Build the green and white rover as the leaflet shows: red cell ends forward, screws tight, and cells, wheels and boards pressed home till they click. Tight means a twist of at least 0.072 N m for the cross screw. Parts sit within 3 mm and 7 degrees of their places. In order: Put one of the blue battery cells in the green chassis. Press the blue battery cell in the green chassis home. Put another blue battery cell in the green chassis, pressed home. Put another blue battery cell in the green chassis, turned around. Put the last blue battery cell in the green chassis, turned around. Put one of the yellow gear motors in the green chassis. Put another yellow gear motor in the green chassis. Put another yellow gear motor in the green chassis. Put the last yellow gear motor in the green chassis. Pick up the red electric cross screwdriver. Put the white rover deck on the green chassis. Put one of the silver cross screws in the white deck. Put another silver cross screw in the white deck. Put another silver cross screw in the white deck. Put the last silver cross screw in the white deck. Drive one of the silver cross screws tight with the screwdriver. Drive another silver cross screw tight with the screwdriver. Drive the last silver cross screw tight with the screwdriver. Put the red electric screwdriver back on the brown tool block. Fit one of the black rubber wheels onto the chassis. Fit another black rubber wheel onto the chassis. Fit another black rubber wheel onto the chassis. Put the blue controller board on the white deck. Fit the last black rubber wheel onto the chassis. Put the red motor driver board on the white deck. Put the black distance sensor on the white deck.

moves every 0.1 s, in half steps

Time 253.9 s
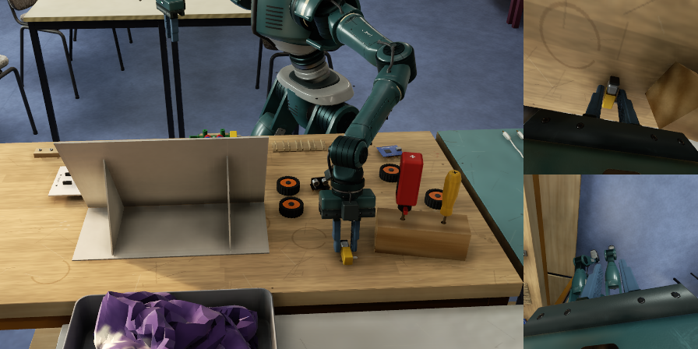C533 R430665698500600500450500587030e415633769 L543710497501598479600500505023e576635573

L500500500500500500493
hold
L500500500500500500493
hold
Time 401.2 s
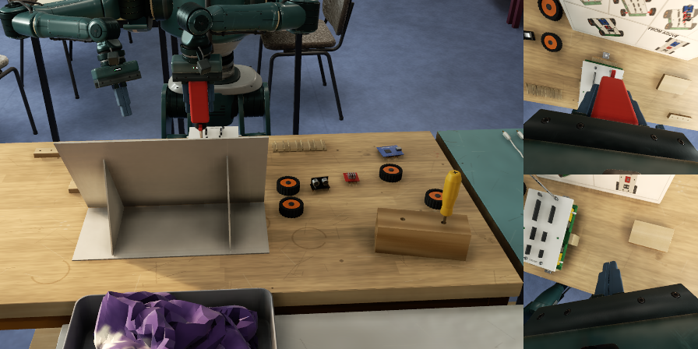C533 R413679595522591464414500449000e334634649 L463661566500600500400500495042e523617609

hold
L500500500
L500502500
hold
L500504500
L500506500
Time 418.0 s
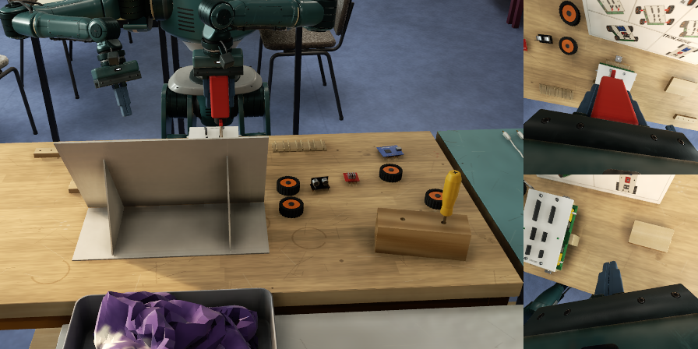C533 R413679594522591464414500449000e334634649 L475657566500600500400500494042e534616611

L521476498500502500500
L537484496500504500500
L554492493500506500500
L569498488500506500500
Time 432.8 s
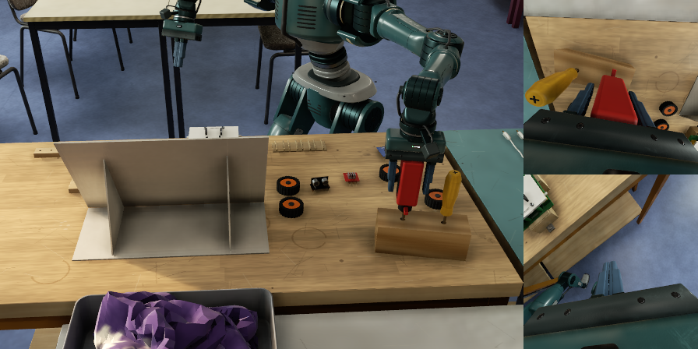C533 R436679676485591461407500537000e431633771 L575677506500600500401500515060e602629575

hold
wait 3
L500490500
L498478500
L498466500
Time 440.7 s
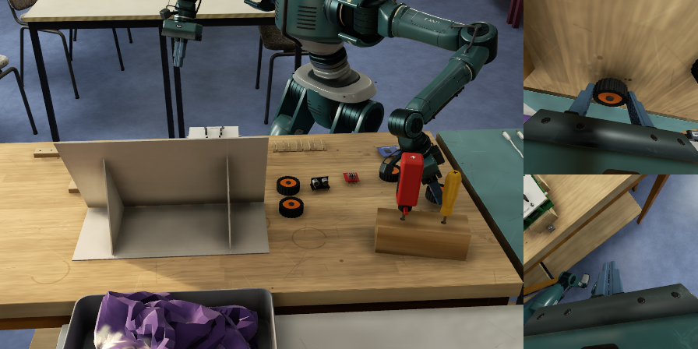C533 R436679675485591461407500537000e431634771 L604706545547588502495500600056e629630593

L491452505502500502500
L474456508500500510500
L459466513498500520500
L442478516499500530500
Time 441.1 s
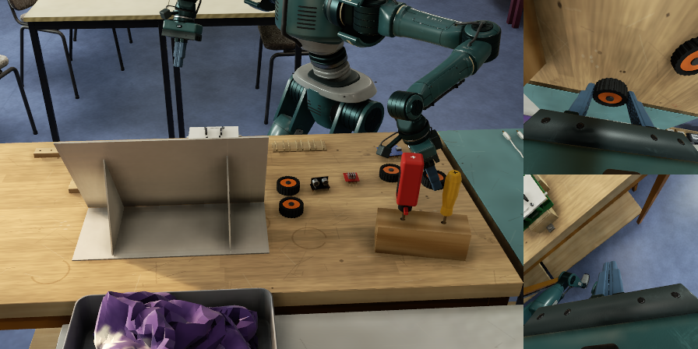C533 R436679675485591461407500537000e431634771 L600697547540592502495500600056e631630596

L432486518499500538500
L425490521499500540500
L421492523497500540500e511510516
L422492525497500538500e512512514
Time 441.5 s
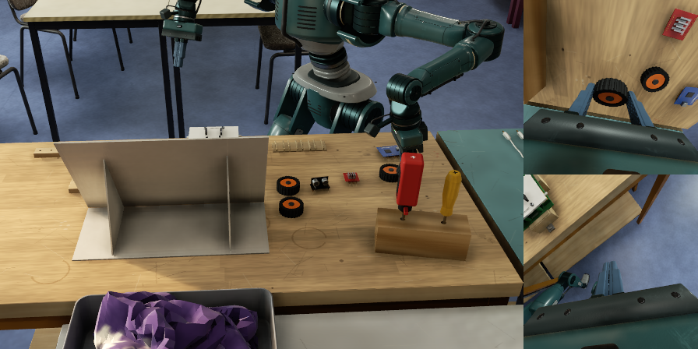C533 R436679675485591461407500537000e431634771 L584694551514599500496501600056e634631599

L422492525499500538500e510512514
L423492523499500540500
L423492521499500540500
L421492521499500540500
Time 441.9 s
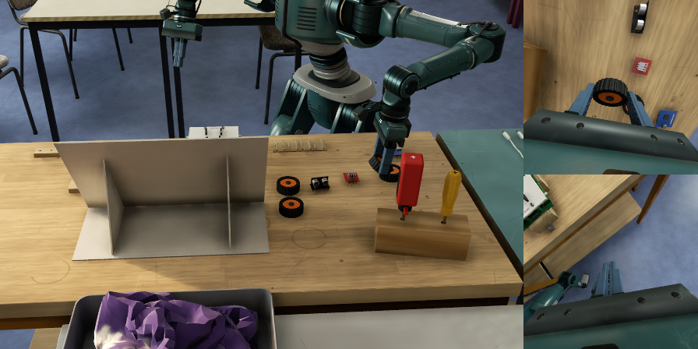C533 R436679675485591461407500537000e431635771 L568693556485599499495500600056e636633602

L423492521499500538500
L421490521497500538500
L421486521497500540500e503512507
L421484521499500540500e505514507
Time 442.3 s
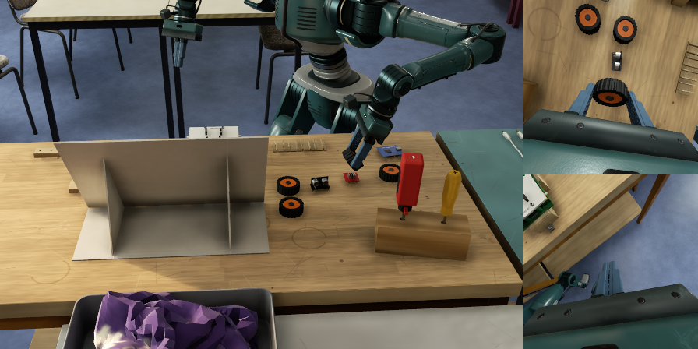C533 R436679675485591461407500537000e431635771 L551691560458591497495501600056e637634603

L423486521499500540500e500512502
L423486521497500538500e500508500
L423486523497500538500e497508495
Re500494500 L423486523499500540500e492506490
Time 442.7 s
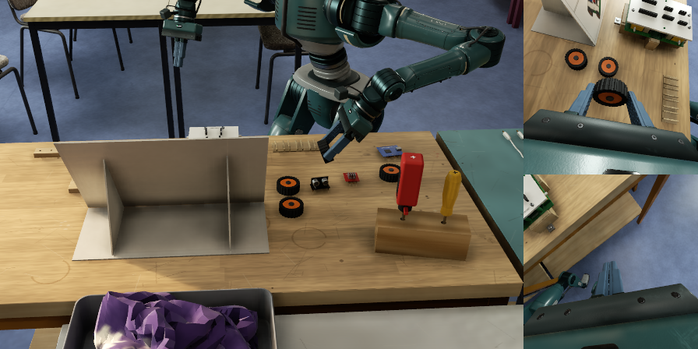C533 R436679675485591461407500537000e431635771 L535687565435576496495501600056e636636603

L427488522499500538500e490506488
L440486518498500532500
L457492513498500522500
L476496508498500512500
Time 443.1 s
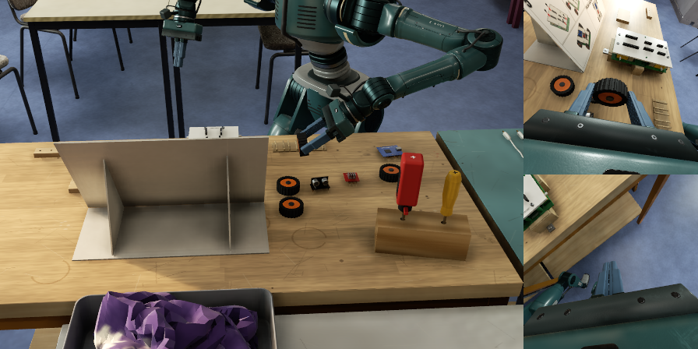C533 R436679675485591461407500537000e431633771 L522685568419559496495500600056e634637600

hold
hold
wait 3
L498500500 B500500501
L498500500500502500500 B500499502
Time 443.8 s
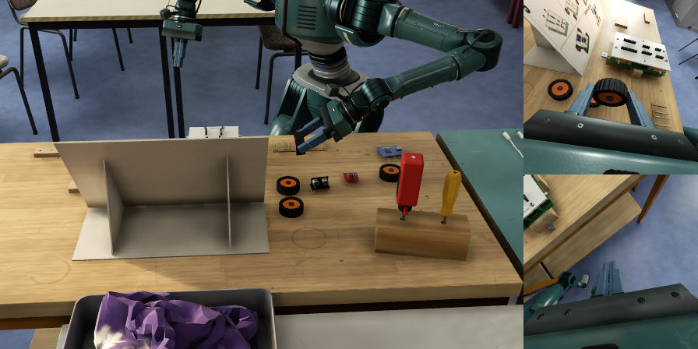C533 R436679675485591461407500537000e431633771 L521685569418557495495500600056e634637600

L496500499 B501498503
L496500499 B501498504
L494500499500502500500 B501498505
L494500499 B501498506
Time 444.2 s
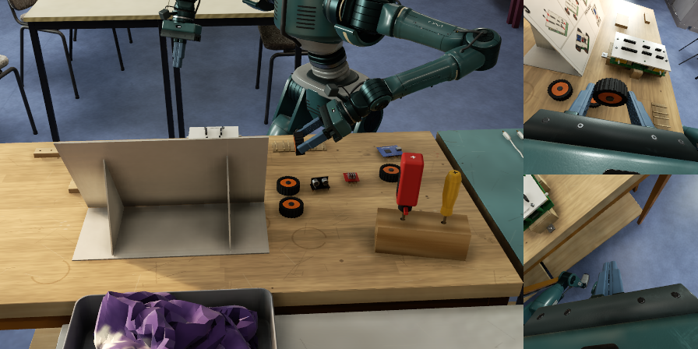C533 R435679675485591461407500536000e430633770 L521685569418557495495500600056e633636600

L494500501500502500500 B501498507
L492500501500504500500 B501497508
L492500499 B501497508
L490500498500504500500 B501496509
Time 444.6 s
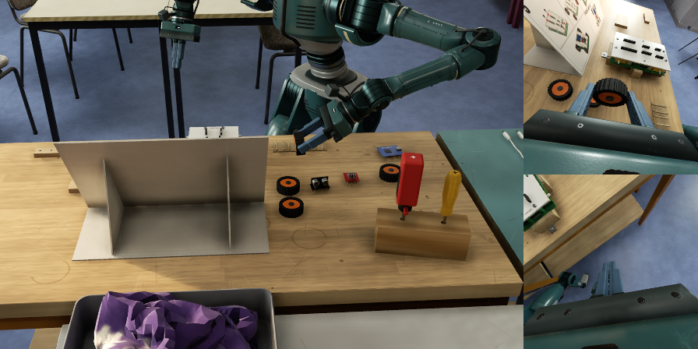C533 R435679673486591460406500533000e427633768 L521685569418557496495500600056e633636601

L488500500500504500500 B502496510
L488500500500504500500 B502495511
L488500500500504500500 B502495511
L488500500500506500500 B502495512
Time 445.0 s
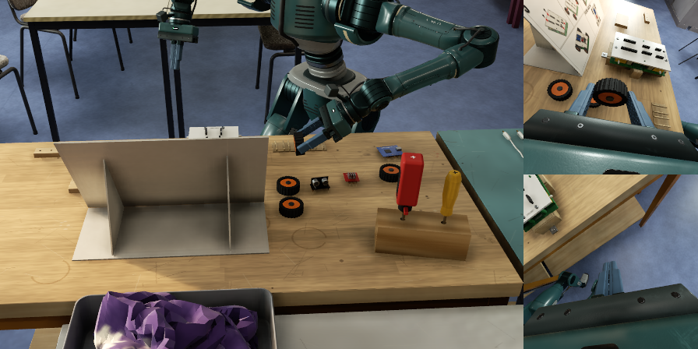C533 R434679670487591460405500531000e423633765 L521685569418557496495500600056e632635602

L486500498500506500500 B502495513
L484500497500506500500 B502495514
L484500499500506500500 B502494515
L484500499500506500500 B502494516
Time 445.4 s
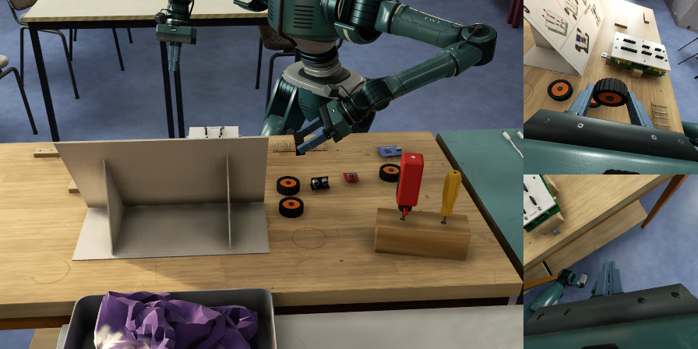C533 R433679667489591460404500527000e419633761 L521685569418557496495500600056e631634603

L484500499500506500500 B503493517
L482500499500506500500 B503493517
L482500499500506500500 B503493517
L480500498500508500500 B503493518
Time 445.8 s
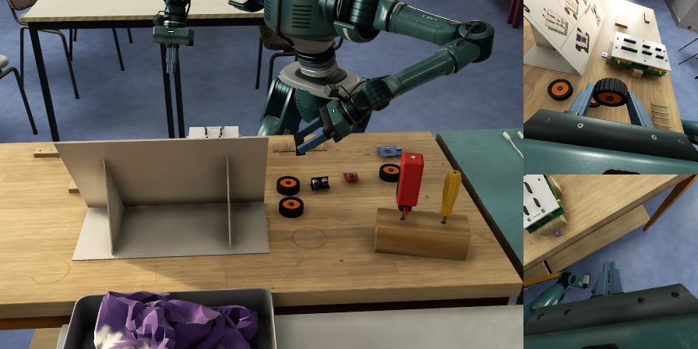C533 R432679663491591459402500522000e413633757 L521685569418557496495500600056e630633605

L480500498500508500500 B503492519
L480500498500508500500 B503492520
L480498500500508500500 B503492520
L480500498500508500500 B503492521
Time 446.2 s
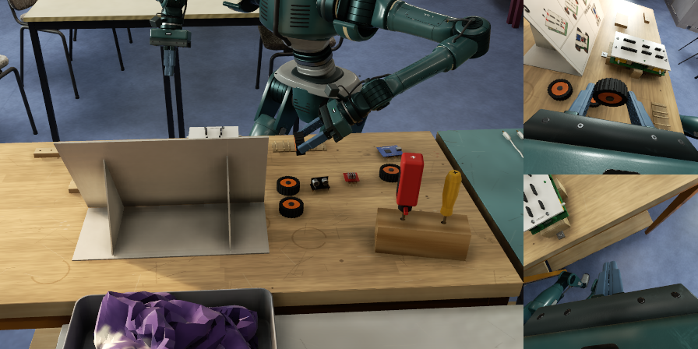C533 R431679658493591459401500516000e407633750 L521685569418557496495500600056e629631607

L478500498500508500500 B504492521
L476500498500508500500 B504492522
L476500498500508500500 B504491522
L476500500500510500500 B503490523
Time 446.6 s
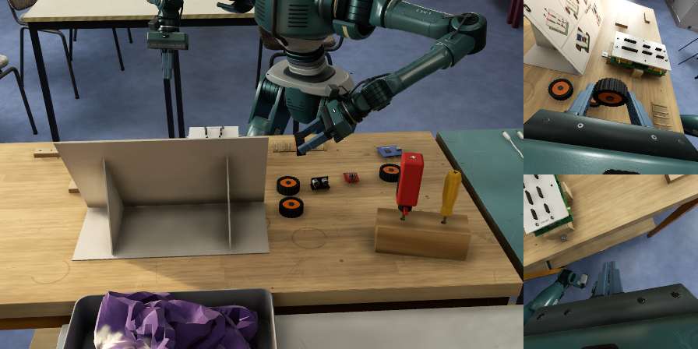C533 R431679652496591458400500510000e400633743 L522685568418557496495500600056e627629609

L476498500500510500500 B503490523
L476500498500508500500 B504491524
L476500498500508500500 B504491524
L474500497500510500500 B504491524
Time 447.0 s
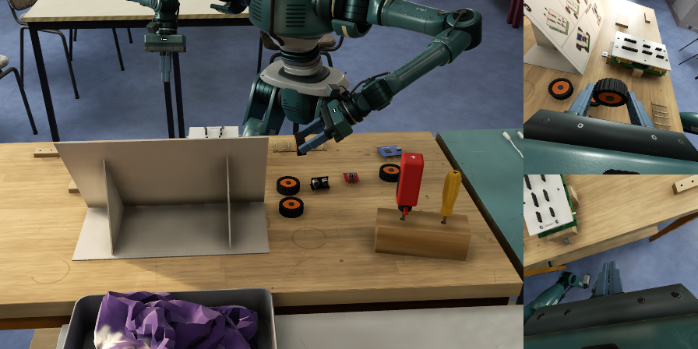C533 R431679647499591458400500503000e394633735 L522685568418557495494500600056e624628612

L474500499500510500500 B504490525
L474500499500510500500 B504490525
L474500497500510500500 B504489525
L474500497500510500500 B504490525
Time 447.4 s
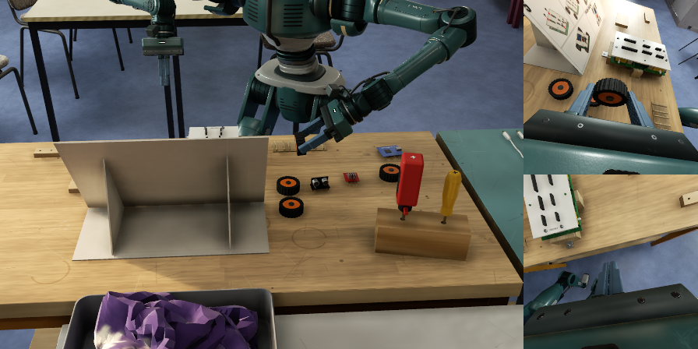C533 R431679641502591458400500496000e388633726 L522685569418558496495500600056e622627615

L474500499500510500500 B505490526
L472498499498510502500 B505490526
L472500497500510500500e474494477 B504489526
L472500497500510500500e476494477 B504489526
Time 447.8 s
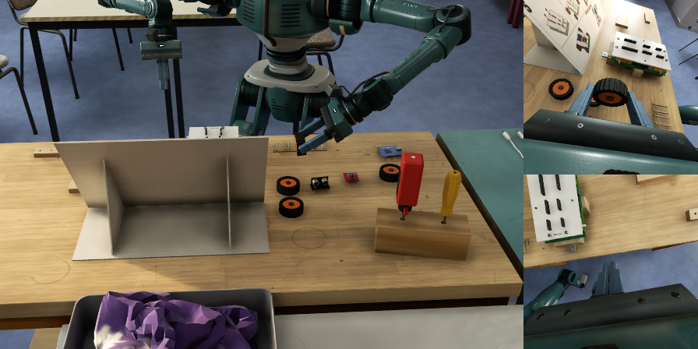C533 R431679634505591458401500488000e382634716 L522685568418557495495500600056e619627618

L474498499500510500500e476498477 B504490526
L474500499500510500500e477498480 B504490526
L474502497500510500500 B504490526
L472500499500510500500 B505489526
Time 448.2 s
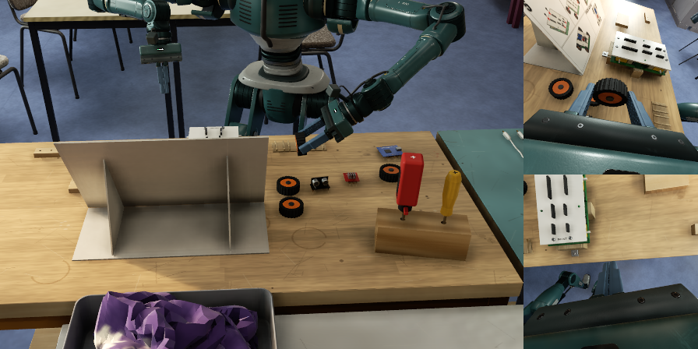C533 R433679628508591459402500481000e377634706 L522685568418557495494500600056e616627621

L472500499500512500500 B505489526
L472500497500510500500 B504490527
L472498497500510500500 B504490527
L474500499500510500500 B504490526
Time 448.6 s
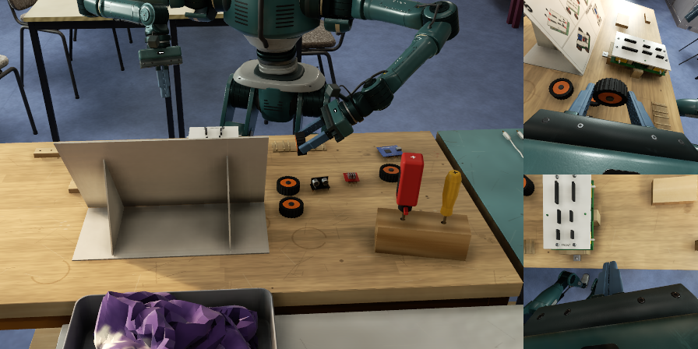C533 R434679621511591460404500473000e373634694 L522685568418557495494500600056e613627624

L474502497500510500500 B504489525
L472500497500510500500 B504490525
L474498499500510500500 B504490525
L474500499500510500500 B504490525
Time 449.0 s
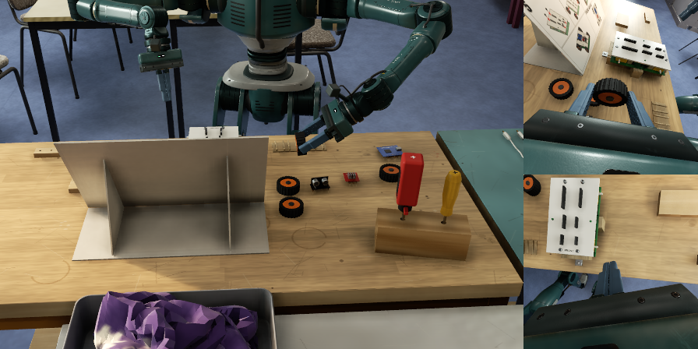C533 R436679615514591461406500466000e369634684 L522685568418558495494500600056e610628627

L474500497500510500500 B504490525
L474500497500510500500 B504490525
L476500498500510500500 B504490524
L476500500500508500500 B504491524
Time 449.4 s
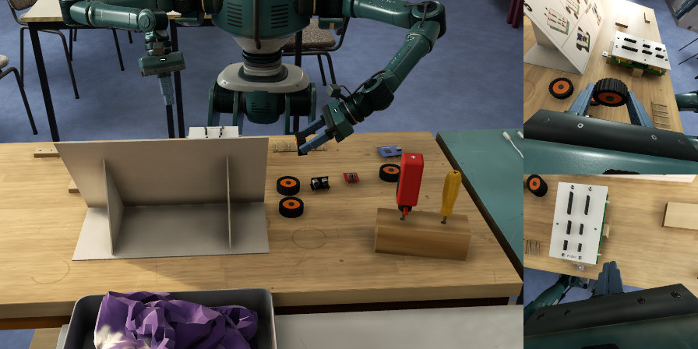C533 R438679610517591462409500459000e367634673 L522685568418557496495500600056e607628630

L474500499500508500500 B504491523
L476500498500510500500 B504491523
L478500498500510500500 B504491522
L476500498498508500500e479496482 B504491522
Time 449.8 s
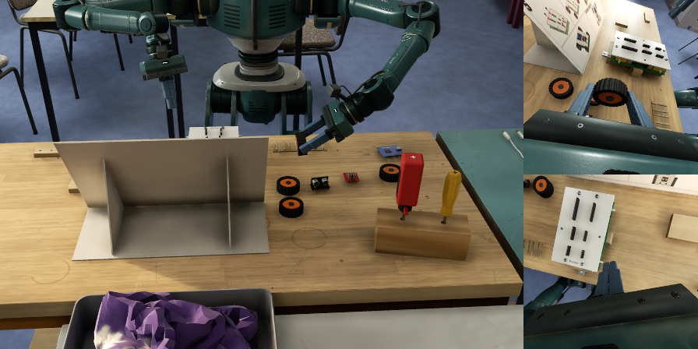C533 R441679604520591463412500453000e366634663 L522685568418558496495500600056e604629632

L478500500500508502500 B503491522
L478498498500508500500 B503492521
L480500498500508500500 B503492520
L480500498500508500500 B504492520
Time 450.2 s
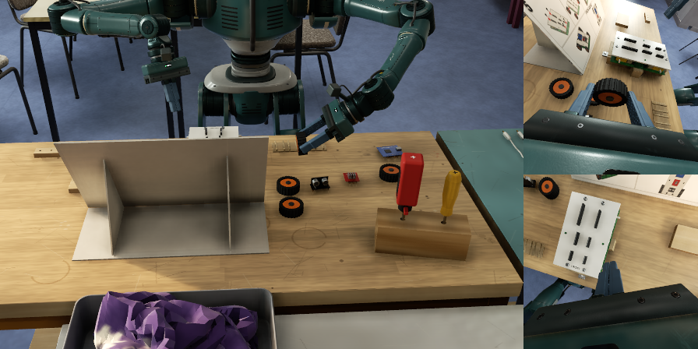C533 R444679600522591464415500448000e365634654 L523685568418557495494500600056e601629634

L480500498500508500500 B503492520
L480498498500508500500 B503493519
L480500498500506500500 B503493518
L482500499500506500500 B503493517
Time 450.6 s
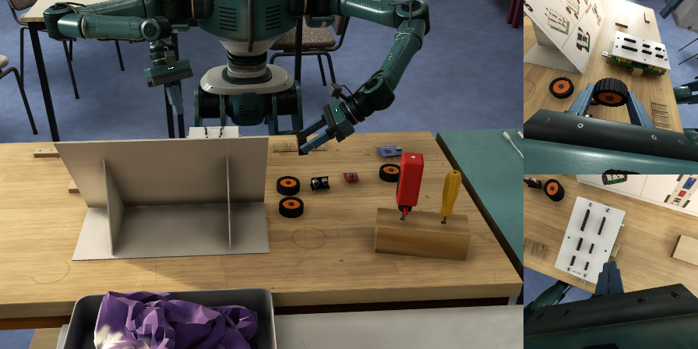C533 R447679596524591466418500443000e365634645 L523685568418557495494500600056e598630636

L482502499500506500500 B503493517
L484500499500506500500 B502493516
L486500500500506500500 B502494515
L484500499500506500500 B502494514
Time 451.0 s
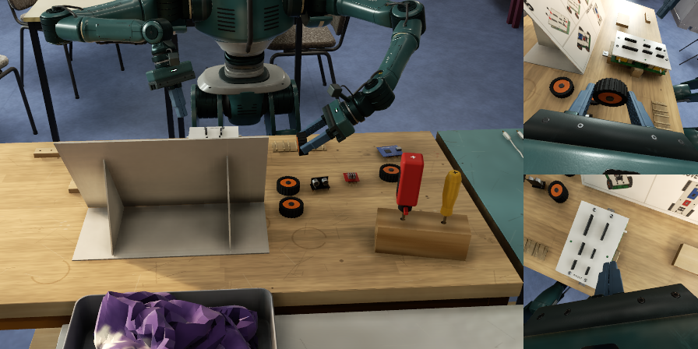C533 R449679593526591467421500439000e365634638 L523685569418557495494500600056e596630638

L484500497500506500500 B502495513
L486500498500506500500 B502495513
L488498500 B502495512
L490500500500504500500 B502495512
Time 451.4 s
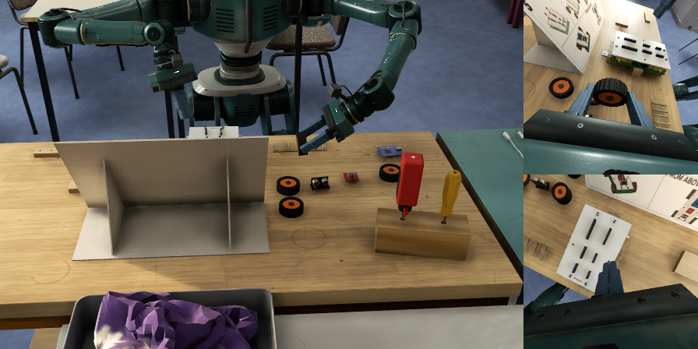C533 R451679590527591468423500436000e365634632 L523685569418557495494500600056e594631638

L490500500500504500500 B502496511
L490500498500504500500 B502496510
L490500498 B501497508
L492500501500504500500 B501497507
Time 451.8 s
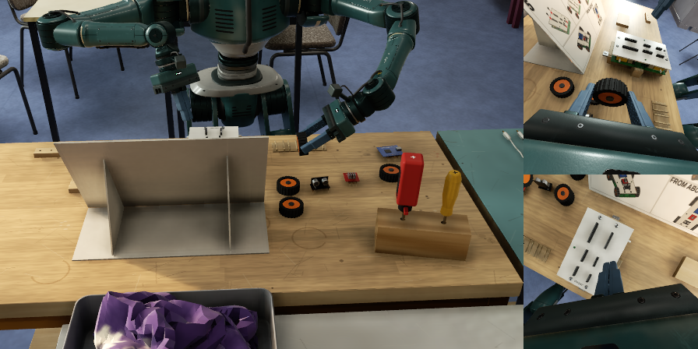C533 R453679588528591469425500434000e366634628 L523685568418557495494500600056e592631639

L492500501 B501497507
L494500499 B501497507
L494500499500502500500 B501498505
L496498499 B501499504
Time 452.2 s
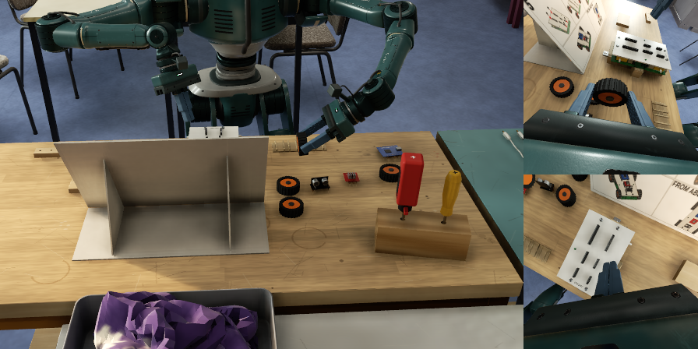C533 R454679587528591469426500433000e366634625 L523685569418557495494500600056e591631640

L496500499 B501499503
B500499503
L498500500500502500500
hold
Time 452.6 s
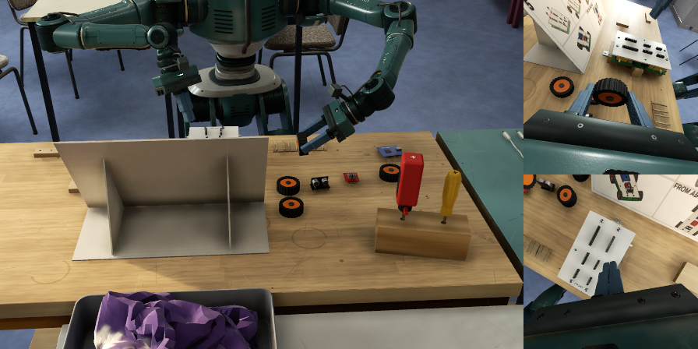C533 R454679587529591469427500432000e366634624 L523685569418557495494500600056e591632640

hold
hold
L489506502500500502500
L479512504
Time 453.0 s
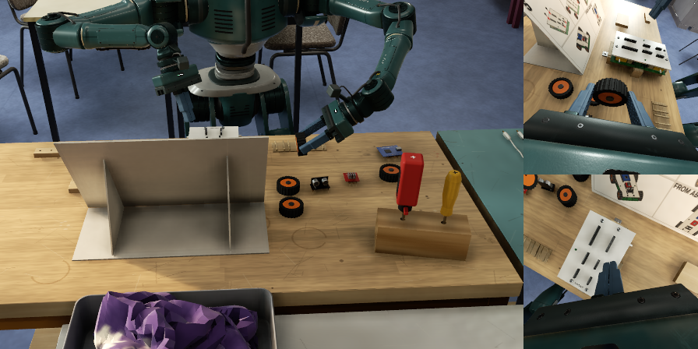C533 R454679587529591469427500432000e366634624 L522686569418557495494500600056e591632640

L464522506499500504500
L454526506499500506500
L448530507501500508500
L448530507501500508500
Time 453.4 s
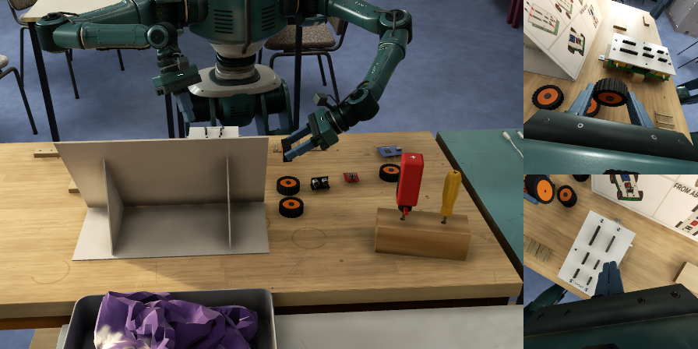C533 R454679587529591469427500432000e366634624 L512691570415553495494500600056e588636638

L450530507499500506500
L450528507499500506500
L450528507499500506500
L450528507501500506500
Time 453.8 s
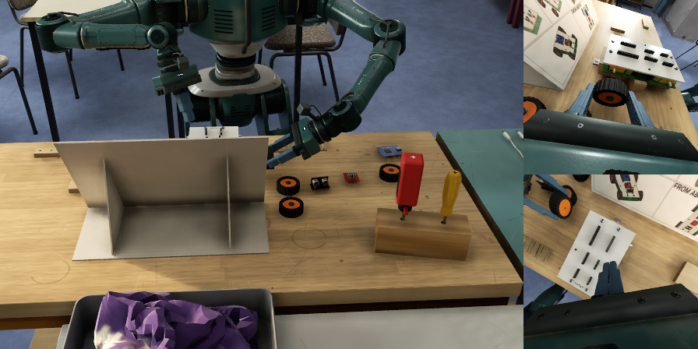C533 R454679587529591469427500432000e366634624 L502697572413549495495500600056e584642636

L460522505499500506500
L471518505
L486508501500500502500
hold
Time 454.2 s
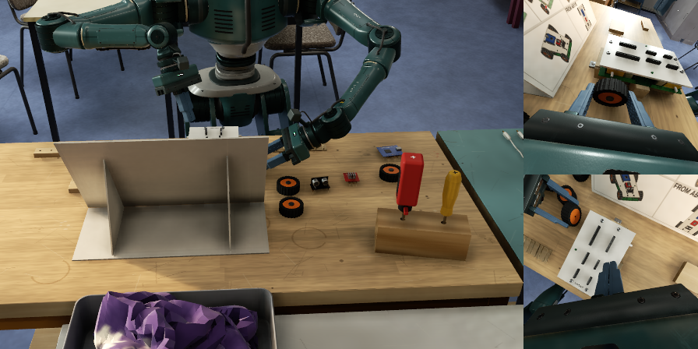C533 R454679587529591469427500432000e366634624 L496700572412547495495500600056e581646635

L500500500
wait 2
L496500499e495496495
L490502498500502502500e491498494
L484502497
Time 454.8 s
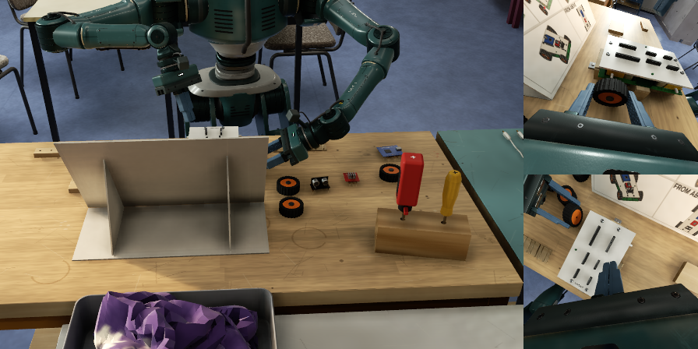C533 R454679587529591469427500432000e366634624 L495701572412547496496500600056e580646634

L482504497
L480500497
L480500498
L482500499
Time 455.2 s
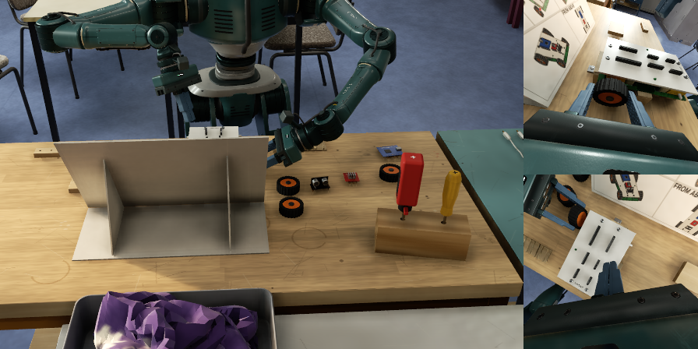C533 R454679587529591469427500432000e366634624 L491701572412547496496500600056e578647633

L486502498
hold
hold
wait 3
L498498502
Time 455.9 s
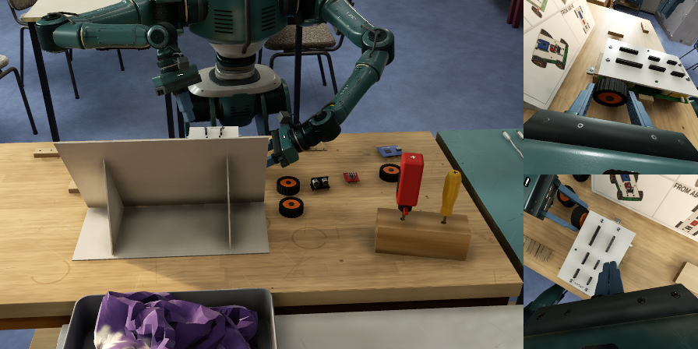C533 R454679587529591469427500432000e366634624 L490701571412546496496500600056e577647632

L496496501
L498498502
hold
L500500500
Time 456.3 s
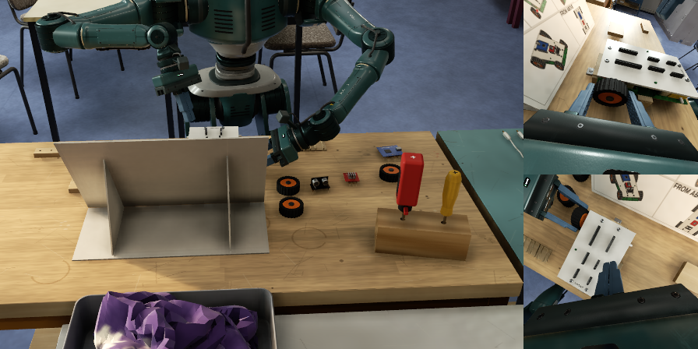C533 R454679587529591469427500432000e366634624 L489701572412546496496500600056e577647632

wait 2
L496500499
L494500501
L494500501
L496500501
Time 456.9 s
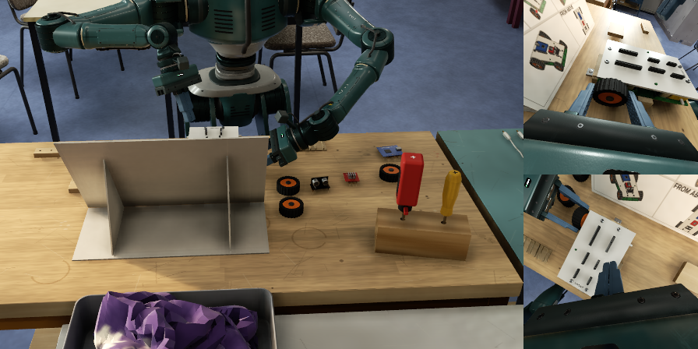C533 R454679587529591469427500432000e366634624 L488701572412546496495500600056e576647632

L496502499
hold
hold
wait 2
L496500499
